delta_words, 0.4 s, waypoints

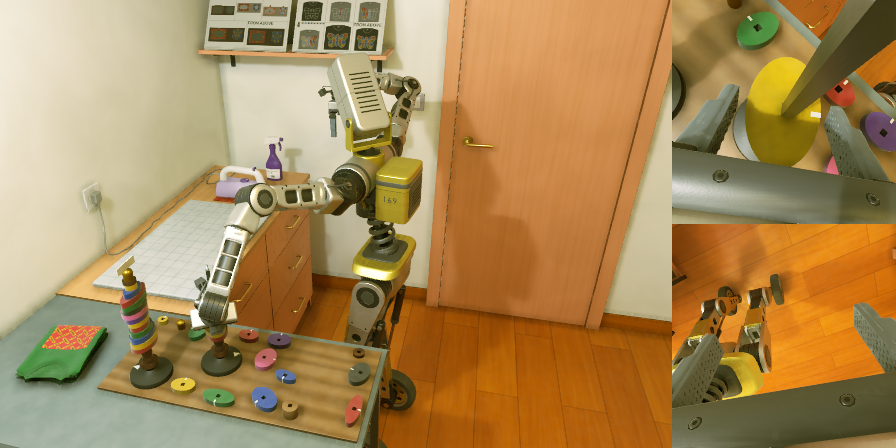R 5 638 1975, 0 100 0, 41 0 91, 110. L -344 901 1129, -21 74 64, 95 1 31, 73. Base. Camera 1894, -1 47 88, 100 2 0

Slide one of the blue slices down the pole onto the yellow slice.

R right 0 L right 20 up 1 near 33 tipnear 5 ccw 2 tipright 2 B500500500
